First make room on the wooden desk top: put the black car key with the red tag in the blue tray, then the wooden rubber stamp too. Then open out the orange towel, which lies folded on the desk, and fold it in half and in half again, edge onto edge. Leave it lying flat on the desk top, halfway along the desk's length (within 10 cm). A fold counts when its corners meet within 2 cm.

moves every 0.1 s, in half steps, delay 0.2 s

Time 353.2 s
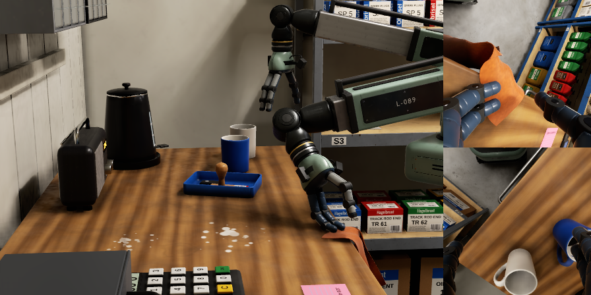C513 R545576724500600500432500427126t500425646i512574647m488574647e568520718 L561613578542570441540428443040t500530646i512473647m488472647e560565615

hold
hold
hold
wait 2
L500502496502498502500
L496502486506494506500
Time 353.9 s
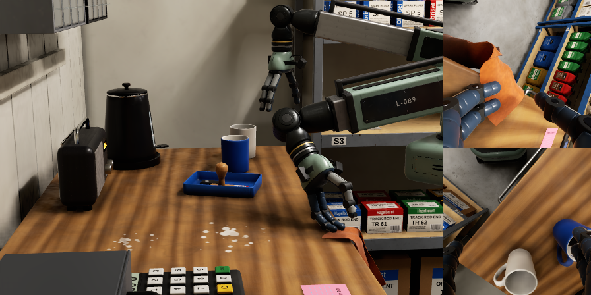C513 R545576724500600500432500427126t500425646i512574647m488574647e568520718 L561613578542570441540428443040t500530646i512472647m488472647e560565615

L491502474510490510500m500492501
L487502458516484515500m500492501
L480504449521478519500
L476504441525474521500i500494500
L468502437521472519500i500495500
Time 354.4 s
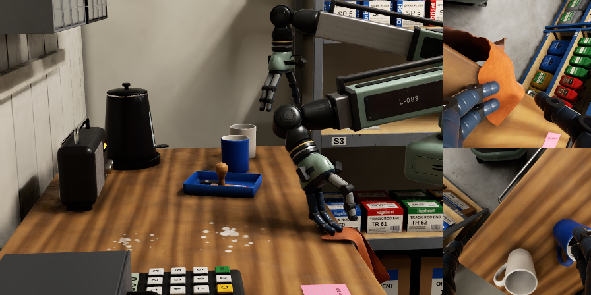C513 R545576724500600500432500427126t500425646i512574647m488574647e568520718 L560613573541576449548435441042t500530646i512471647m488471647e560563609

L460502439516474515500i500496500
L452502443510478512500m500495501
L446502450504480506500i500498501m500496500
L444500452500482502500i500500501m500497500
L443500454498484500500m500498500
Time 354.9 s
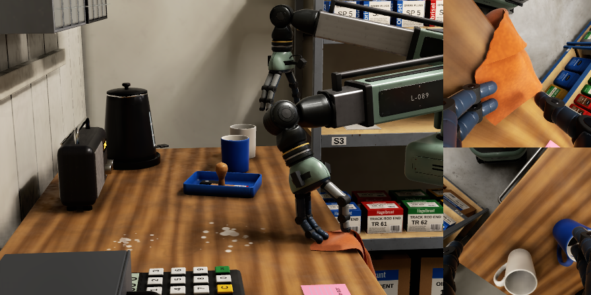C513 R544576724500600500432500427126t500425646i512574647m488574647e568520718 L552614562538587468566450444044t500530646i512468647m488469647e553558591

L443500454500484500500i500501500
L443502456500484500500m500499500
L447502458500484500500i500501500m500500501
L453500461498486500500
L463500471498490502500m500499501
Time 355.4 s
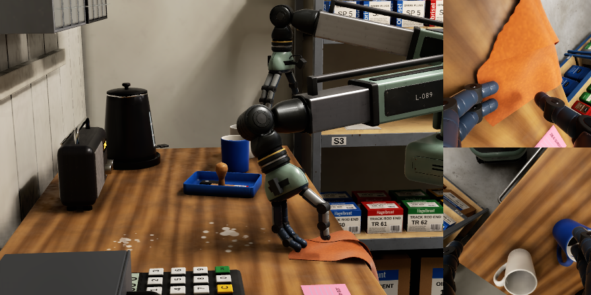C513 R544576724500600500432500427126t500425646i512574647m488574647e568520718 L540614552542587473572450452042t500530646i512470647m488470646e539558579

Li500501500m500499500
L492500494
L500500500500498500500
L500498500
hold
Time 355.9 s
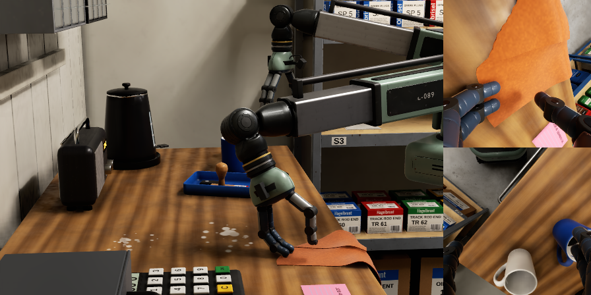C513 R544576724500600500432500427126t500425646i512574647m488574647e568520718 L534614547543587475575450456040t500530646i512472647m488472647e531559573

hold
hold
hold
hold
hold
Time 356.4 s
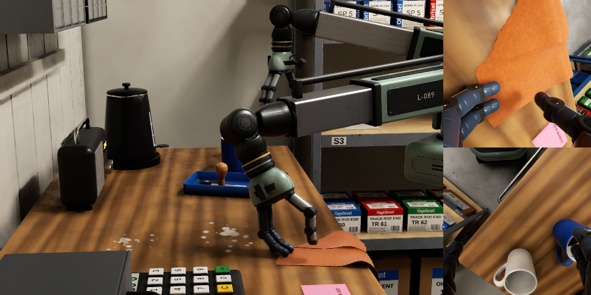C513 R544576724500600500432500427126t500425646i512574647m488574647e568520718 L534614547543587476575450457040t500530646i512472647m488472647e531559572

hold
hold
hold
hold
hold
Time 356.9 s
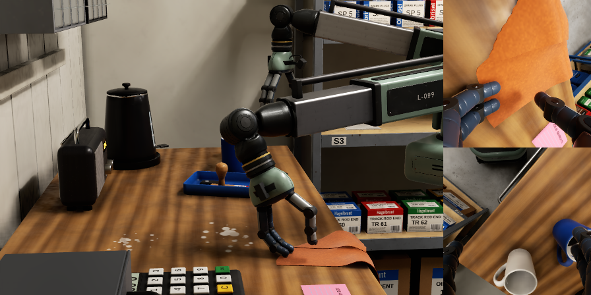C513 R544576724500600500432500427126t500425646i512574647m488574647e568520718 L534614547543587475575450457040t500530646i512472647m488472647e531559572

hold
hold
hold
hold
Lm500499501
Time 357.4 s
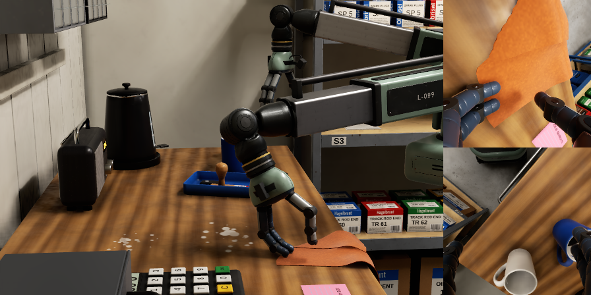C513 R544576724500600500432500427126t500425646i512574647m488574647e568520718 L534614547543587475575450457040t500530646i512472647m488472647e531559572

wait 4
Lm500499500
hold
L500500502
L488500504500502502500
L470500509502504502500m500498500
L450502514502506504500
L436502516504506506500
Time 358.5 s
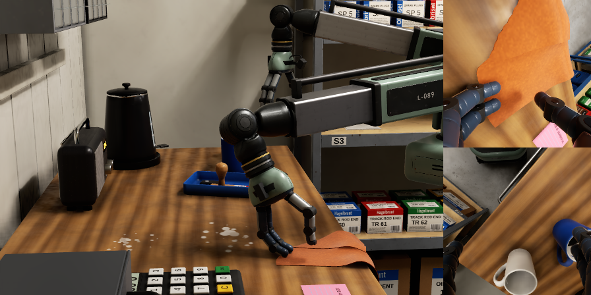C513 R544576724500600500432500427126t500425646i512574647m488574647e568520718 L533614548543587475575451457040t500530646i512473647m488473647e531559572

L431500518504506508500i500499500
L429500520504506508500i500498500
L429500524502508506500
L429500530502510504500i500497500m500496500
L431500536502510502500
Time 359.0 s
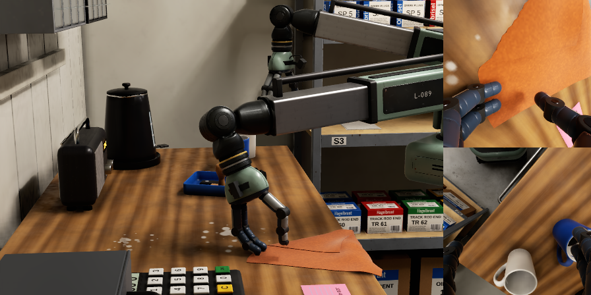C513 R544576724500600500432500427126t500425646i512574647m488574647e568520718 L520615551538589476575455452039t500530646i512473646m488473646e521558574

L433500538500512502500i500497501m500496501
L435500540500512500500m500496501
L435500540500512500500i500497501
L443502536500510500500m500496501
L453502529500508500500
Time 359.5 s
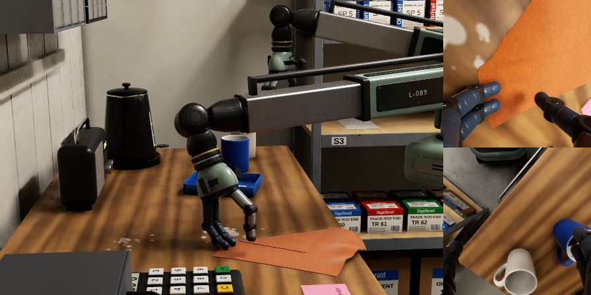C513 R544576724500600500432500427126t500425646i512574647m488574647e568520718 L505615558535590474572456446040t500530646i512473646m488472646e509558580

L471502521500506500500i500496501
Lm500495502
hold
L500502502
Li500495501
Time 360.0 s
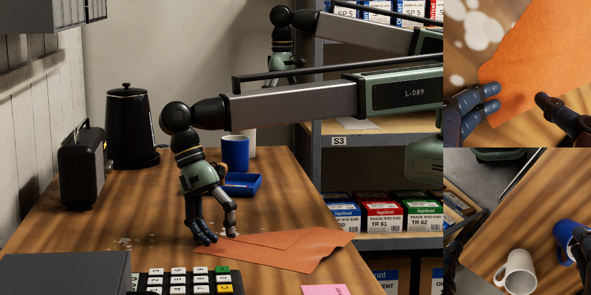C513 R544576724500600500432500427126t500425646i512574647m488574647e568520718 L497615562534590472569456442039t500530646i512473646m488473646e501558586

hold
L502490500500498500500m500494501
L504476500500496500500
L508466496500490502500i500496501m500494501
L516468491500478506500i500501500m500500499
L522478485500466508500i500503499m500503499
L525488481500456510500m500504499
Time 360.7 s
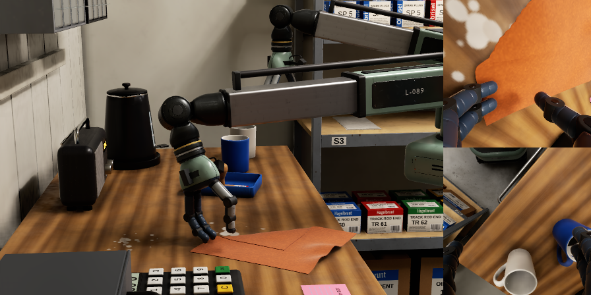C513 R544576724500600500432500427126t500425646i512574647m488574647e568520718 L498611562534590473571457444044t500530646i512469647m488468648e501555585

L527494481500454508500
L527496481500452508500i500501500
L527496481502454508500
L527496483502452508500
L527496483502454508500
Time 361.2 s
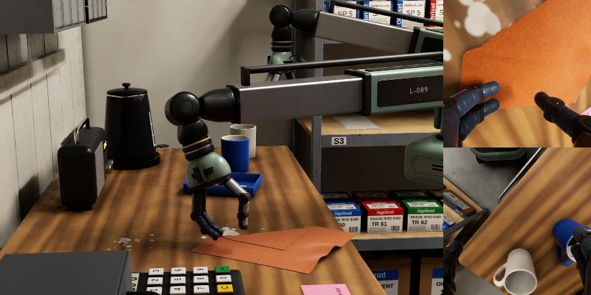C513 R544576724500600500432500427126t500425646i512574647m488574647e568520718 L503610559535592484587462470041t500530646i512471646m488471647e505552577

L528496485500452506500
L528496485500454504500
L526498485502452504500
L525498483502452504500
L526498485502452504500
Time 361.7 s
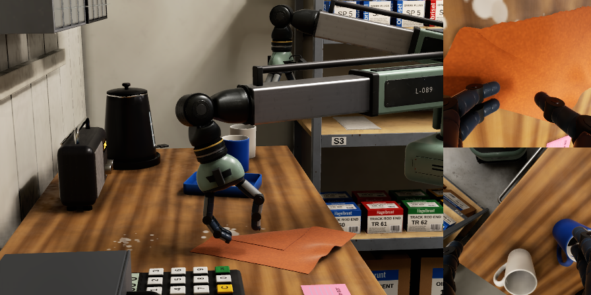C513 R544576724500600500432500427126t500425646i512574647m488574647e568520718 L508609555534594497594466501041t500530646i512472646m488471647e511551568

L526496485502454502500
L526496487502454502500
L524496487502452500500
L524498487502452500500
L524498487502452498500
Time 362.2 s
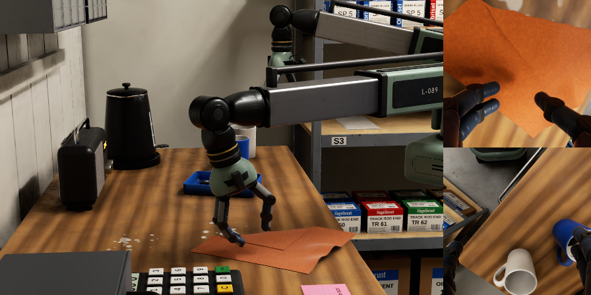C513 R544576724500600500432500427126t500425646i512574647m488574647e568520718 L513610552530595510589468533041t500530646i512472646m488471647e517551558

L524500487504454498500
L524500487504454498500
L524502487504454498500
L524502487504454498500
L524502489504454496500
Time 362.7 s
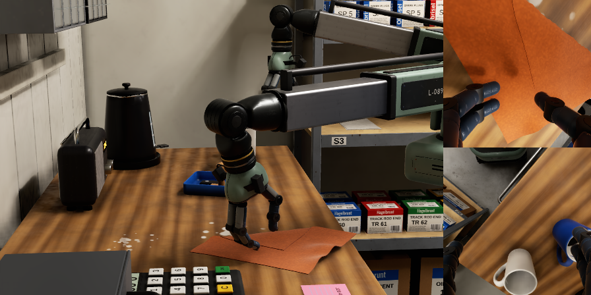C513 R544576724500600500432500427126t500425646i512574647m488574647e568520718 L518610550526594522572466561041t500530646i512472646m488471647e523551550

L520502489504458496500
L516502493502468498500
L512502496502478498500
hold
hold
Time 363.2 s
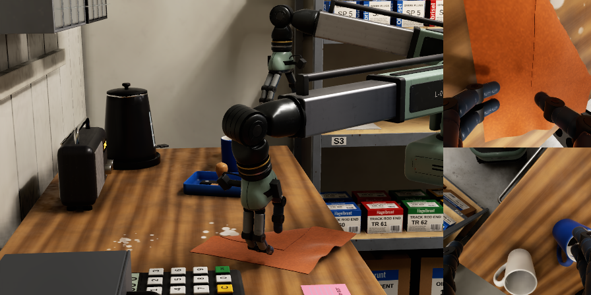C513 R544576724500600500432500427126t500425646i512574647m488574647e568520718 L522611547520593531550463578041t500530646i512472646m488471647e530553543

hold
L500504502
L500512502
L500516502
L500516502
hold
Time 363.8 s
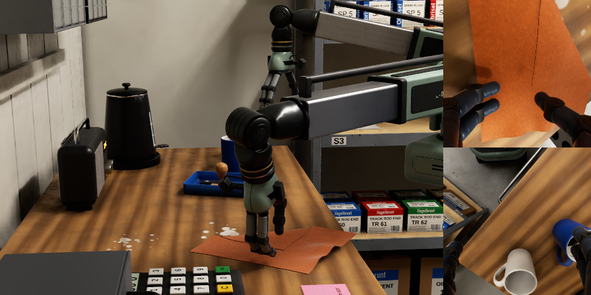C513 R544576724500600500432500427126t500425646i512574647m488574647e568520718 L522612547520593532547462580041t500530646i512472646m488471647e531554542

L502504502
hold
hold
hold
hold
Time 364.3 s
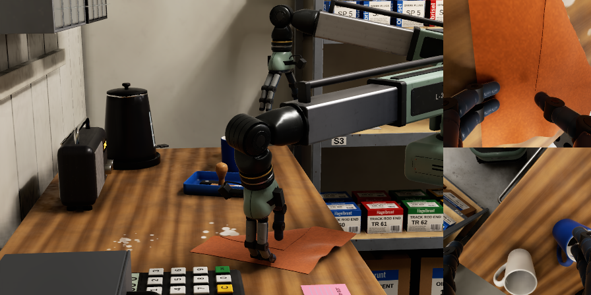C513 R544576724500600500432500427126t500425646i512574647m488574647e568520718 L522614547520593532548462580041t500530646i512472646m488471647e531556542

hold
L500500502
L500502502
L500504502
L502504502
hold
L502502502
Lm500499501
Li500498501
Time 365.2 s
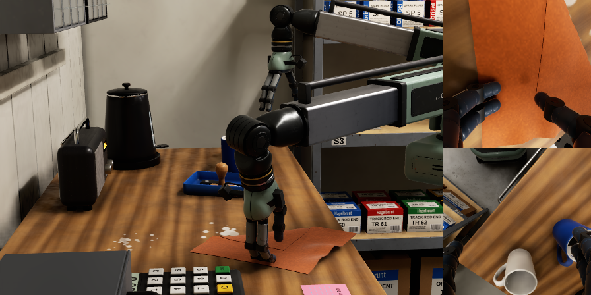C513 R544576724500600500432500427126t500425646i512574647m488574647e568520718 L522615547519593532548463580039t500530646i512473646m488473646e531557542

hold
Lm500498501
Li500497501
Lm500497501
hold
L504500508500504500500
L509502518502510500500i500497501m500497501
L517502533502518498500i500496501m500497501
L526502549504528496500m500497501
L534502561504538494500
L538502569506544494500m500497501
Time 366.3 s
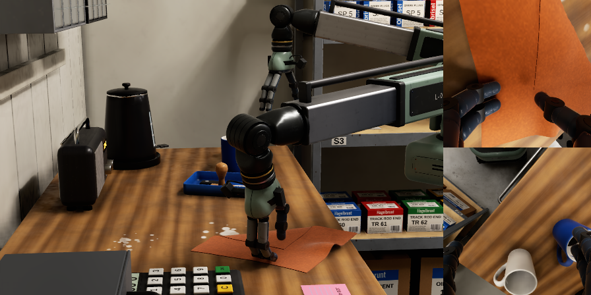C513 R544576724500600500432500427126t500425646i512574647m488574647e568520718 L524615550521593531553462576040t500530646i512472646m488473647e531556544

L540502573506546494500
L542502575506546494500
L546502573506546494500m500496500
L550502568504546496500
L556502564502546496500
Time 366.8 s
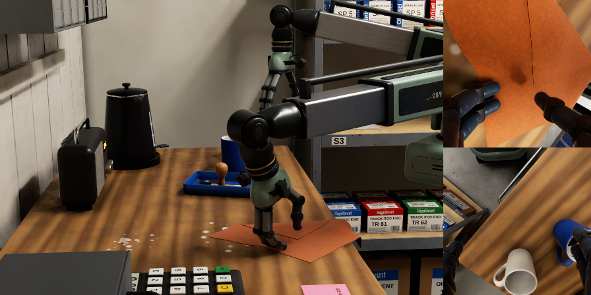C513 R544576724500600500432500427126t500425646i512574647m488574647e568520718 L532615564533591525572458556040t500530646i512472646m488472647e533557559

L560502562502548498500m500497501
L564502560502548498500
L566502558502546498500
L570502552500546496500
L573502546500544496500i500497502
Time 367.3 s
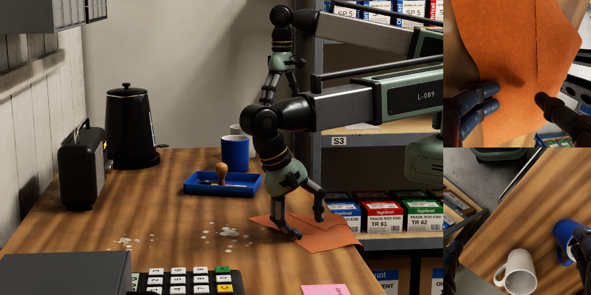C513 R544576724500600500432500427126t500425646i512574647m488574647e568520718 L543615576541590513586457528041t500530646i512472646m488472646e541557576

L577502538500542494500
L579502530502540494500
L573502522502536494500m500498501
L561502516502528494500i500496501
L544502511500520494500
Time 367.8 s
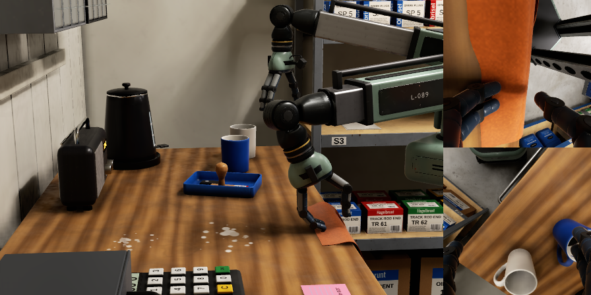C513 R544576724500600500432500427126t500425646i512574647m488574647e568520718 L559614584545589500589455501040t500530646i512473647m488471647e554557591

hold
hold
L504502502i500495500
hold
hold
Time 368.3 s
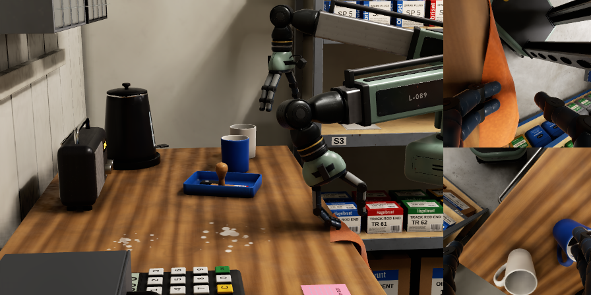C513 R544576724500600500432500427126t500425646i512574647m488574647e568520718 L566614586546588495588453491040t500530646i512473647m488472647e561557596

L502502502500500500500
hold
L500502500
hold
hold
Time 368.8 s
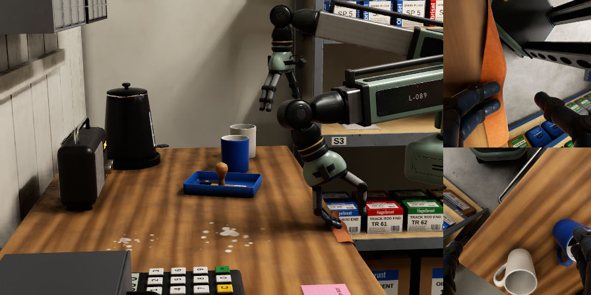C513 R544576724500600500432500427126t500425646i512574647m488574647e568520718 L566614586546588495588453491040t500530646i512472646m488473647e561557596

hold
hold
hold
Li500495501m500496501
hold
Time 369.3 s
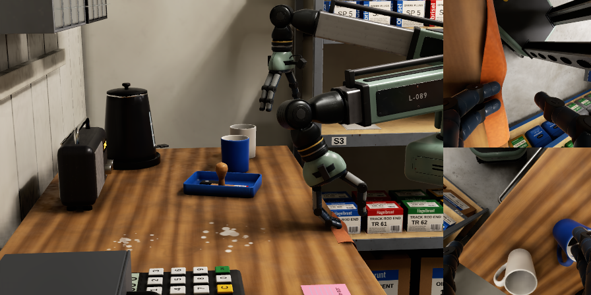C513 R544576724500600500432500427126t500425646i512574647m488574647e568520718 L566614586546588495588453491040t500530646i512472646m488473647e561557596

hold
hold
Lm500495500
hold
hold
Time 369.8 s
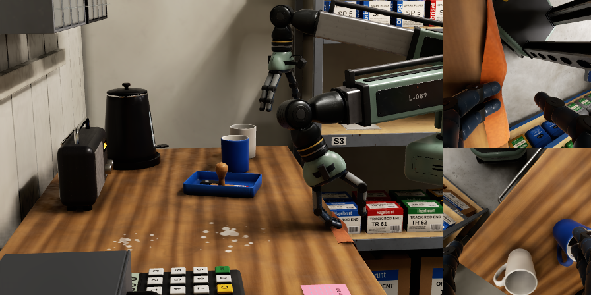C513 R544576724500600500432500427126t500425646i512574647m488574647e568520718 L566614586546588495588453491040t500530646i512472646m488473647e561557596

hold
hold
Lm500496501
hold
hold
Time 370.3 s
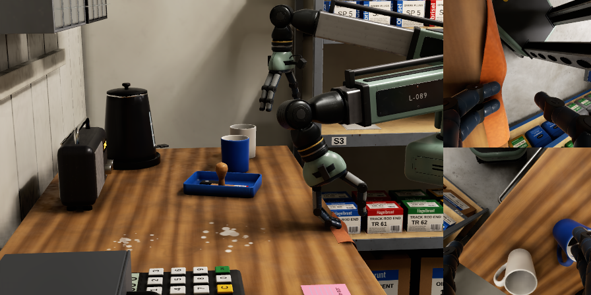C513 R544576724500600500432500427126t500425646i512574647m488574647e568520718 L566614586546588495588453491040t500530646i512472646m488472646e561558596

hold
Li500495502
Lm500496502
hold
hold
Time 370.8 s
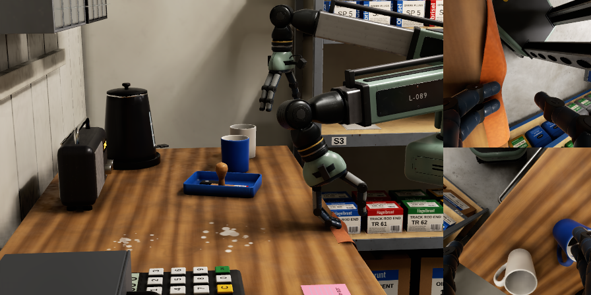C513 R544576724500600500432500427126t500425646i512574647m488574647e568520718 L566614586546588495588453491040t500530646i512472647m488472646e561558596

Lm500495501
hold
Li500494501
hold
hold
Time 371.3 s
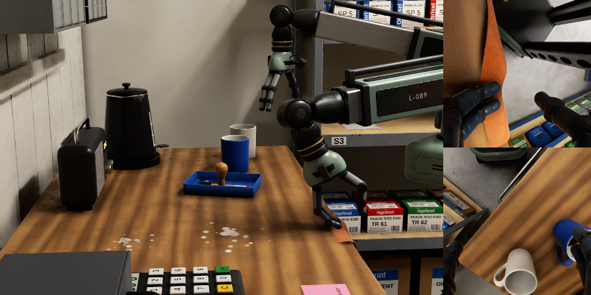C513 R544576724500600500432500427126t500425646i512574647m488574647e568520718 L566614586546588495588453491040t500530646i512472647m488472647e561557596

L498502500
L480502501
L458502501500500502500i500494500m500495500
L434502502500500504500
L420502503500500506500
L414502505500500506500i500494501
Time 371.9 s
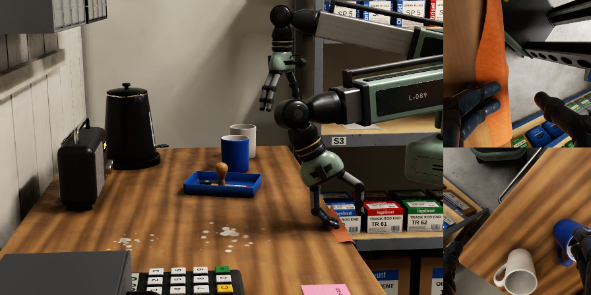C513 R545576724500600500432500427126t500425646i512574647m488574647e568520718 L563614586546588495588453491040t500530646i512473647m488473647e559558596

L412502505500500506500m500495501
L412502505500500506500
L412502503500500506500
L410502503500500506500
L410502505m500496501
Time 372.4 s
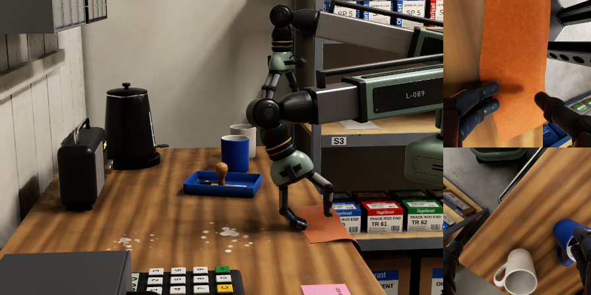C513 R544576724500600500432500427126t500425646i512574647m488574647e568520718 L546615587543590495590457491041t500530646i512471646m488471646e544557595

L410502505
L410502505i500496501
L410502505i500496502
L410502505
L410502505
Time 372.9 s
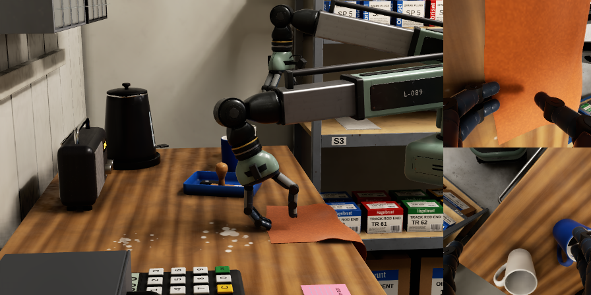C513 R544576724500600500432500427126t500425646i512574647m488574647e568520718 L527615587541591496591459491041t500530646i512471646m488472646e527557595

L412502505
L422502504i500494501
L434502504
L458502503m500496501
L478502503
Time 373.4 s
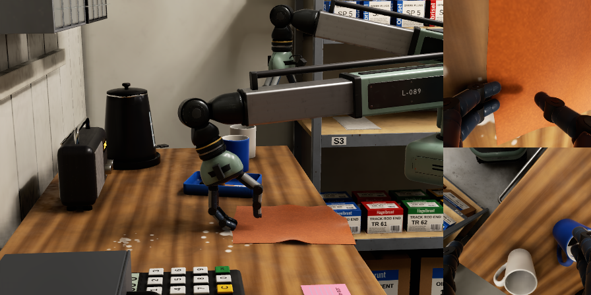C513 R544576724500600500432500427126t500425646i512574647m488574647e568520718 L509615588541591496591459491040t500530646i512473647m488472646e509557595

Li500494501
hold
hold
R493502482498506500500t500505500i500494500m500494500 L500482500t500506500i500487500m500490501
R485508458496512502500t500512500i500488500m500488500 L506464496502500502500t500518500i500473499m500476500
R472516425492520504500t500511500i500489500m500489500 L523458479512498508500t500521500i500467497m500470499
